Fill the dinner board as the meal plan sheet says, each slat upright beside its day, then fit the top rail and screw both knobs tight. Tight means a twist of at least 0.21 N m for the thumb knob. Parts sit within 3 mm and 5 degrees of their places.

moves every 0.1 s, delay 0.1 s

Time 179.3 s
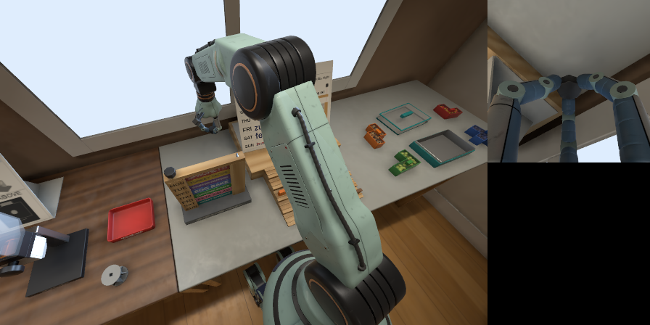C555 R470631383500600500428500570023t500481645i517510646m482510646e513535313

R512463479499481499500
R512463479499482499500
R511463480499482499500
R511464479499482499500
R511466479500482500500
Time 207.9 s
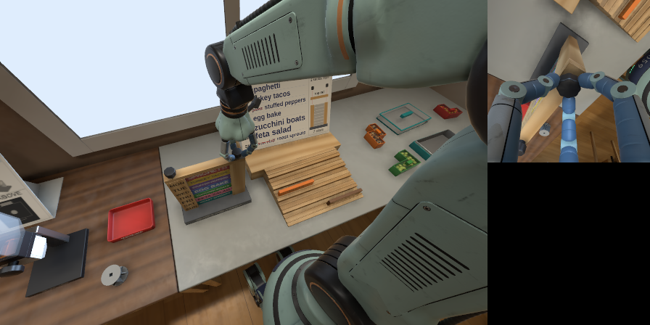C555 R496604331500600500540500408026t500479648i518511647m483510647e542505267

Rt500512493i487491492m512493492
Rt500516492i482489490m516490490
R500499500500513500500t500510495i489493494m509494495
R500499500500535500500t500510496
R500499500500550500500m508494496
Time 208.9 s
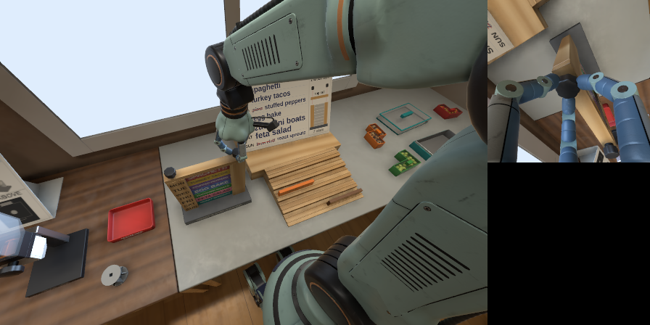C555 R496605332500600500424500435023t500479646i516510645m484509645e542505267

R501499499500556500500t500515493
R501499498500556501500
R501499498500555501500
R500499498499555501500
R500499499499556500500
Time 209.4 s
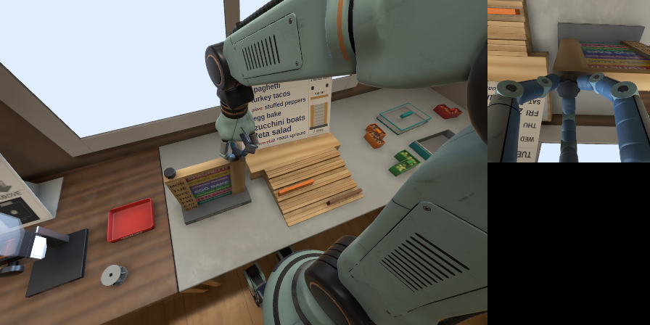C555 R496605332500600500405500533023t500479646i516510645m484509645e542505267

R500499499499557500500
R500499498500556501500
R500499497500555501500i487487491m514490492
R499499497500555501500
R498499498500555500500
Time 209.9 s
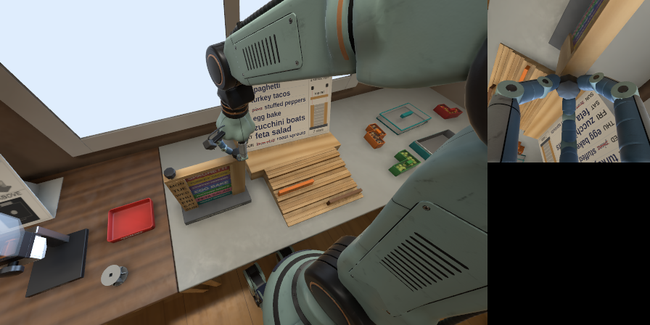C555 R496605332500600500492500600023t500480646i516510645m484510645e542505267

R498499498500556500500
R498499498500556501500
R498499498500556501500
R498499499500556501500
R498499499500555501500
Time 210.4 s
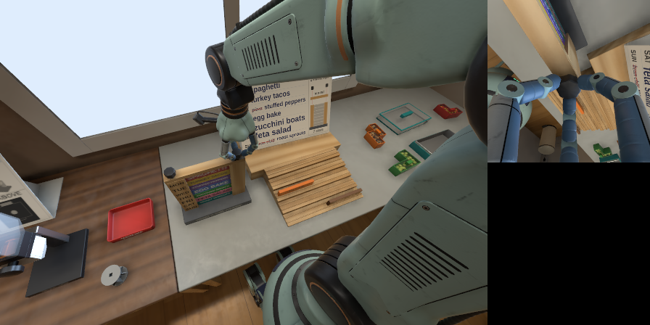C555 R496605331500600500576500565023t500480646i516511645m484510645e541505267

R498499499500555501500
R498499499500556501500
R498499500500556501500i486486490m513488491
R498499500500556500500
R498499500500555500500
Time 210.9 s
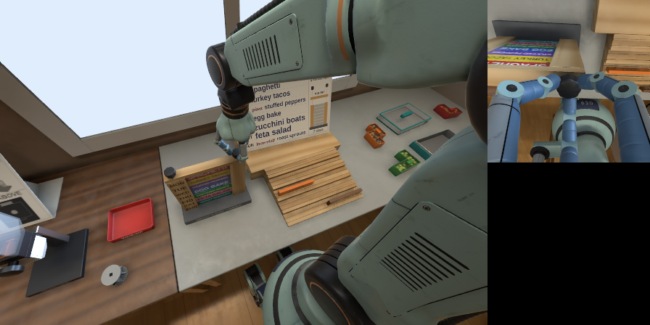C555 R496605331500600500594500467023t500480646i517510645m485510645e542505268

R498499500500542500500
R499499501500521500500
R499499501m512488493
hold
hold
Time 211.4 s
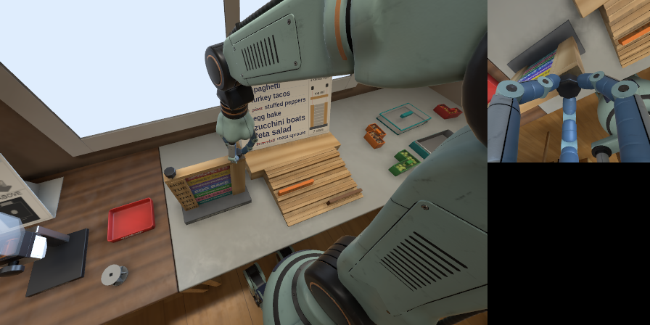C555 R496605331501600500575499433023t500480646i518510645m485510645e542505268

Rt500507497i492493496m506494497
R499499501501500501500t500501500i499500500m500500499
Rt500498500i502501500m498501500
Rt500496500i503501500m497502500
hold
Ri502500500
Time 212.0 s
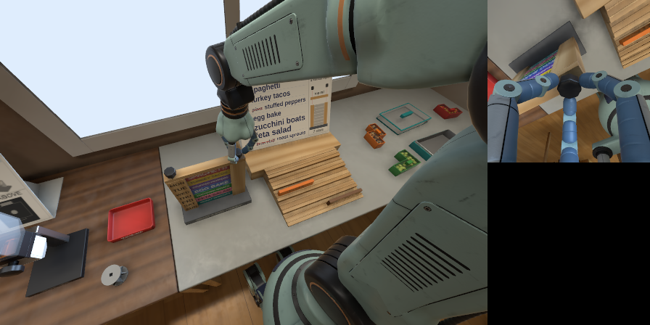C555 R496605331500600500575500433030t500476646i520512646m482512645e542505267

hold
Rt500499500i501501500m498500500
R500500500500488499500t500498500i501501500m497501500
R500500500500467499500i502502501m496501501
R500500500500452500500
R500500500500449500500t500499501
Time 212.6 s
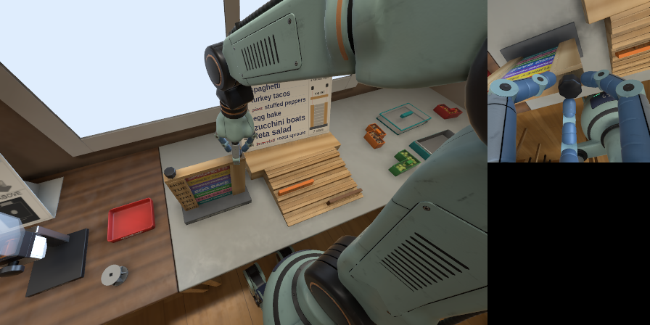C555 R496605331500600500595500470036t500474646i523513646m478513646e542505267

R500500500500448500500
R500500500500447499500
R500500500500448499500m499500500
R500500500500448500500
R500500500500447500500
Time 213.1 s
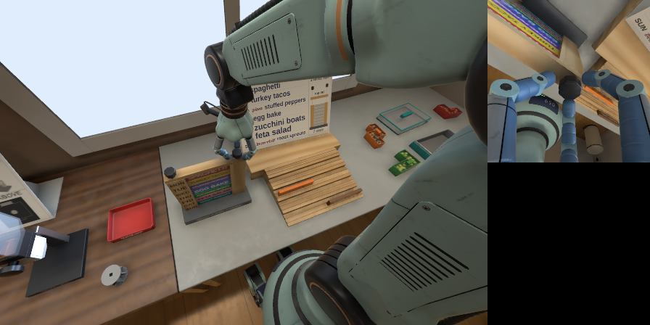C555 R496605331500600500578500563038t500473647i523513647m477513646e542505267

R500500500500447500500
R500500500500447500500
R500500500500448500500
R500500500500447499500
R500500500500448499500
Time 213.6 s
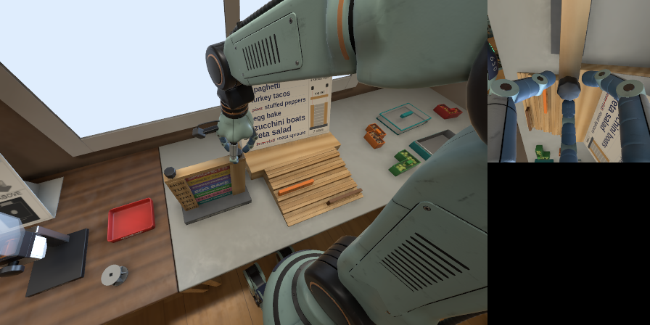C555 R496605331500600500490500600038t500473647i523513647m476513646e542505267

R500500500500447500500
R500500500500447500500
R500500500500447500500
R500500500500448499500
R500500500501447499500
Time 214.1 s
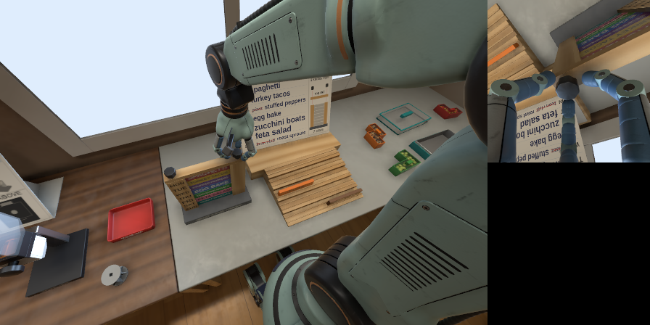C555 R496605331500600500411500546038t500473647i523513647m476513646e542505268

R500500500500447500500
R500500500500448500500
R500500500500447500500
R500500500500447499500
R500500500501448499500
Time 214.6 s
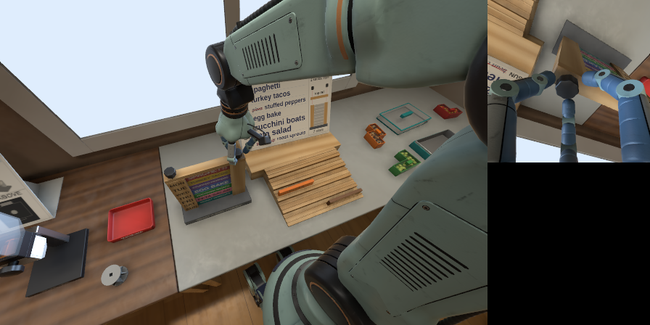C555 R496605331500600500413500450038t500473647i523513647m476513646e542505268

R500500500500448500500
R500500500500447500500
R500500500500447500500
R500500499500447500500
R500500500500460500500
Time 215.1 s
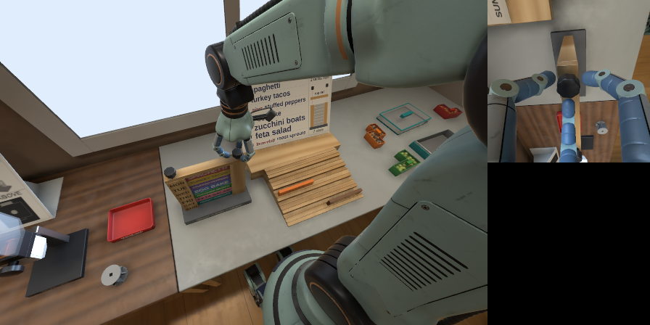C555 R496605331500600499494499400038t500473647i523513647m476513646e542505268

R500500500501480500500
hold
hold
hold
Rt500512500i490494500m510495500
hold
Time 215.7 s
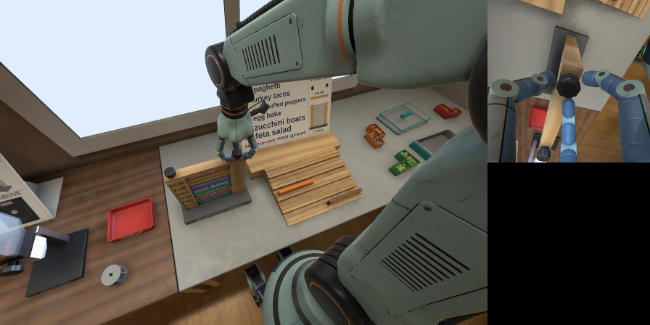C555 R496605331500600500511500401033t500476647i522512647m478512647e542505267

Rt500503499i497498499m503499499
Rt500507496i492495495m506496496
Rt500512493i485491491m513492492
Rt500514493i484490490m514492492
R500499500500512500500t500511495i487492493m510494495
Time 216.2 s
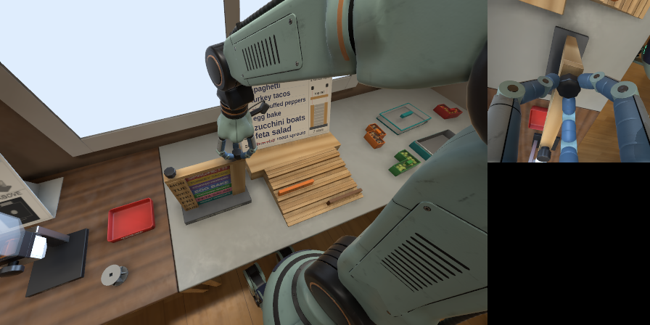C555 R496605331500600500511500401023t500480646i517511646m484510645e542505267

R500499500500532500500
R500499500499547500500m509493495
R500499500499551500500t500512495i487491493m510492495
R500499499500551500500t500513494i485490492m512491494
R500499499500553500500t500515493i483488490m514490492
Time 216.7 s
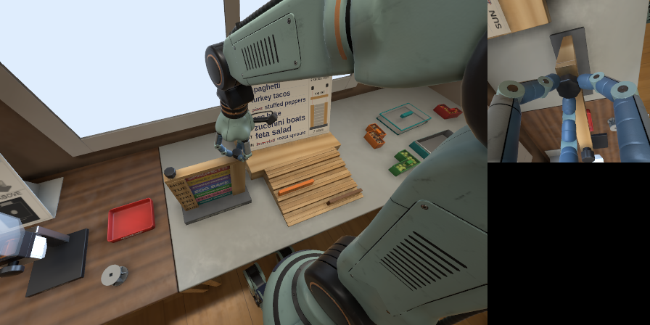C555 R496605331500600500437500423023t500480646i517510646m484509645e542505267

R500499499500553501500t500516492m515490491
R500499499500552501500
R500499499500551500500
R500499499499552500500
R500499498499552501500
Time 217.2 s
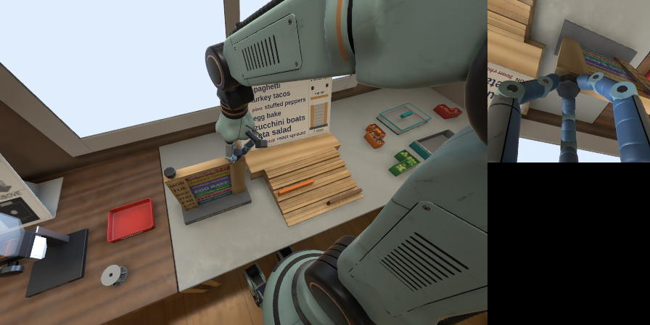C555 R496605332500600500400500500022t500480646i516510646m484509645e542505268

R500499498500552501500
R499499498500553500500
R499499498500552500500i485487490
R499499498500552501500
R499499498500552501500
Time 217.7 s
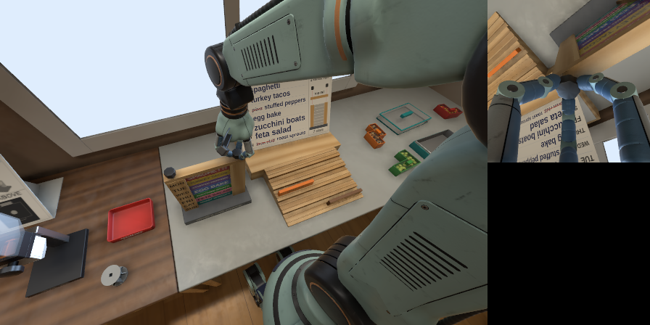C555 R496605332501600500444500583022t500480646i516511646m483509645e542505267

R499499498500553501500
R498499498500552501500
R498499498500551501500i485485490m516489491
R498499499500552501500
R498499499500552501500
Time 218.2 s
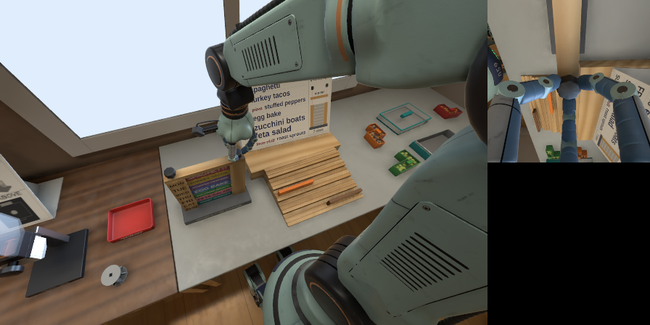C555 R496605331500600500546500589023t500481646i517510646m484511645e541505267

R498499499500552501500
R498499499500553501500m514487491
R497499500500553501500i481488489m512486491
R497499501500540501500i479491489m510485492
R498499501500520500500
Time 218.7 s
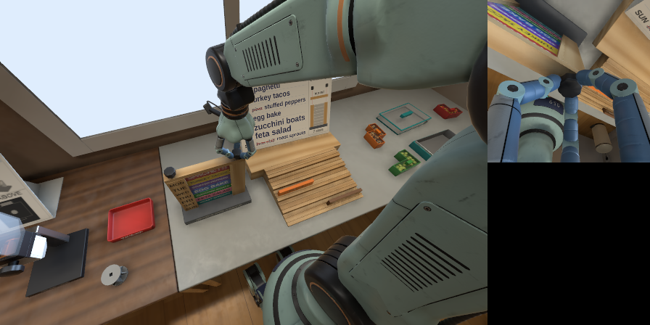C555 R496605331500600500597500523022t500482646i523506647m488510644e542505268

R499499501500506500500t500513493i475494488m507487494
R499499502
Ri474496488
Rt501518490i467492481m512484490
Rt501519490i465491480m514484489
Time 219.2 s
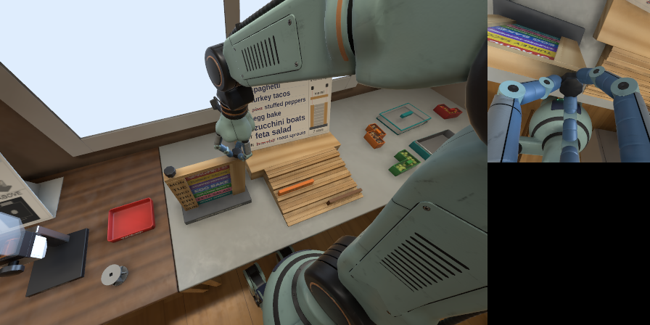C555 R496605331500600500599500514022t500482645i522506646m487509644e542505268

R499499501500507501500t501519490
R499499501500519501500t501519490i466492481
R499499502500521500500
R500499502500512500500
R500499502t501519490i465493481m514483489
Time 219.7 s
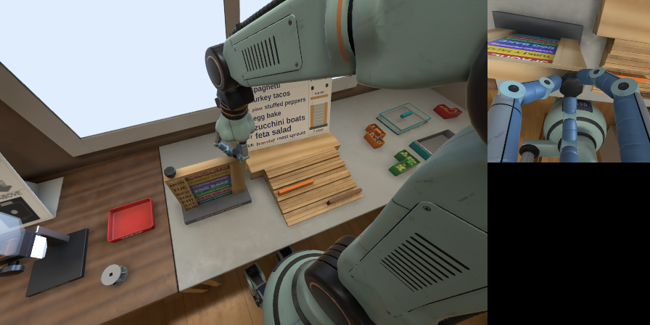C555 R496605331500600500600500493021t500482645i522506646m488509644e542505268

hold
Rt501519490i465494480
Rt501510495i482494492m508492495
Rt500499500i500499500m501500500
Rt500498500i502501500m498501500
Rt500496500i502503500m496501500
Rt500490500i507507500m490504500
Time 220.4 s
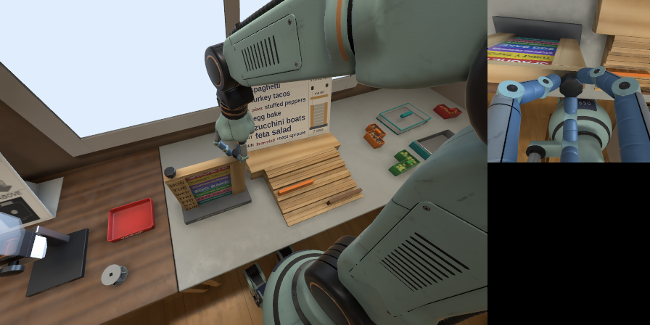C555 R496605331500600500600500491027t500479646i524507647m485512645e542505268

Rt500482500i510510500m482508501
Rt500486501i507508500m483507501
Ri504505500m491504501
Ri501503500
hold
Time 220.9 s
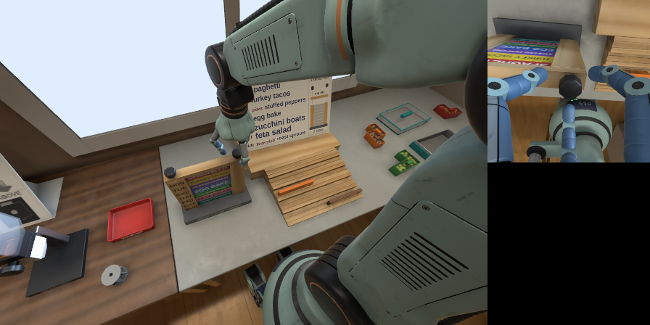C555 R496605331500600500600500491059t500462647i533518647m467519646e542505268

R500494500
R500482500
R501471498501499500500
R502463495502496500500
R504467490503491500500
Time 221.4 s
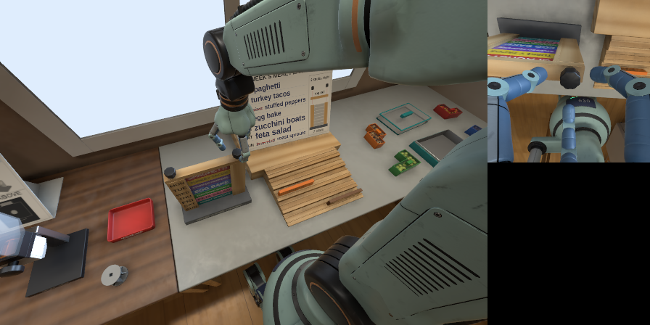C555 R496596331500600501600500492059t500462647i533519647m467519646e545505263

R506480484505486500500
R507490480507483500500
R507493479508483501500
R507493479507483501500
R507494480507483500500
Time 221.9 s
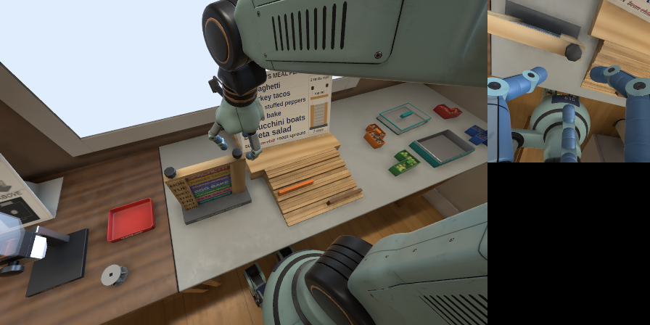C555 R500586321496599514597500523059t500462647i533519647m467519646e558505249

R506495484506486500500
R504496488504489500500
R503497493502494500500
R501499497
hold
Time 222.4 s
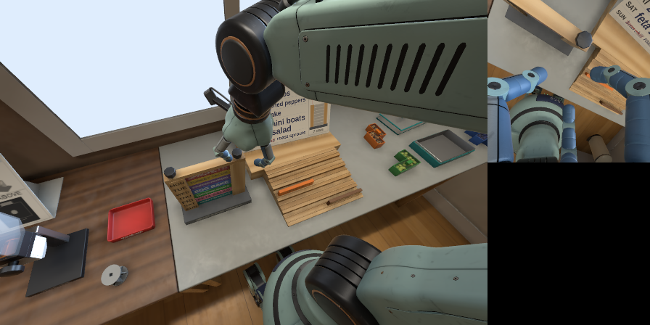C555 R502584315493598520592498539059t500462647i533519647m467519646e566506242

hold
hold
hold
hold
hold
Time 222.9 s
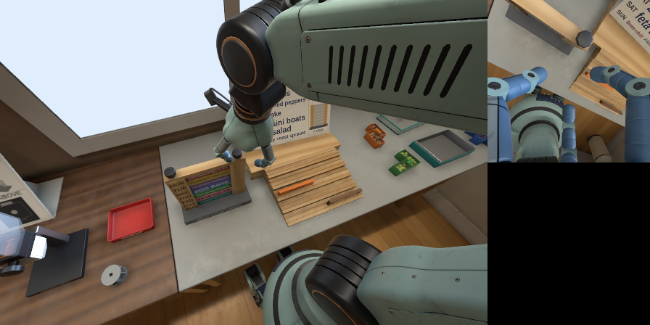C555 R502584315493598520592498539059t500462647i533519647m467519646e566506242

hold
hold
hold
hold
hold
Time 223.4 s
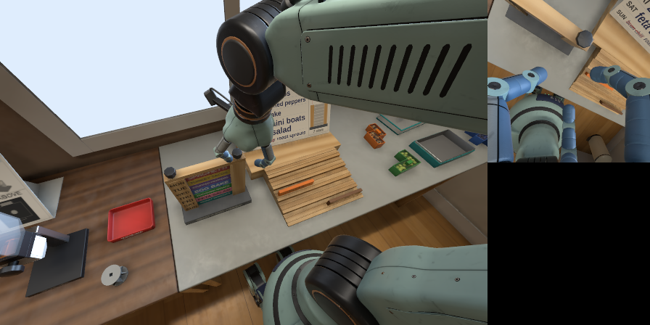C555 R502584315493598520592498539059t500462647i533519647m467519646e566506242

done
